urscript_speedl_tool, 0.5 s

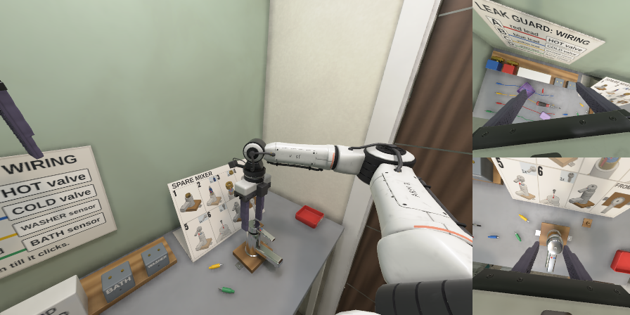R 55 393 445, 0 100 0, 72 0 70, 62. L -398 97 212, -16 95 27, 42 -19 89, 128. Base. Camera 556, 0 33 94, 100 0 0

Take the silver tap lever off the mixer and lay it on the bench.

speedl(in_tool([-0.002, 0.020, 0.049, 0.00, 0.00, 0.05]), a=5) # right
rq_move(132) # right
speedl(in_tool([0.000, 0.000, 0.000, 0.00, 0.00, 0.00]), a=5) # left
rq_move(0) # left
set_base([0.000, 0.000, 0.000])
